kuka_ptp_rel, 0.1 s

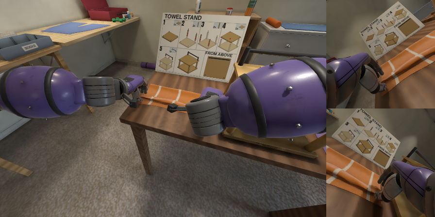R joints 146 17 -121 119 -144 90 -56, 574 -24 32, 40 -8 -91, 90 -17 41, 26, tips 15 27 124, 21 67 125, 4 67 126, -12 67 122. L joints 118 72 -91 131 21 -60 79, 568 233 31, 38 0 -92, -92 1 -38, 25, tips 15 -27 124, 21 -66 125, 4 -67 125, -13 -67 122. Torso joints 216. Base. Head 18 45. Camera 219 25 348, 67 22 -71, 31 -95 0

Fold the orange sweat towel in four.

R: PTP_REL {A1 0.20, A2 0.51, A3 0.92, A4 0.55, A5 1.92, A6 -0.42, A7 -0.63}
R: GRIP(26.1)
L: PTP_REL {A1 0.54, A2 0.28, A3 0.24, A4 0.54, A5 2.27, A6 -0.68, A7 -0.98}
L: GRIP(25.3)
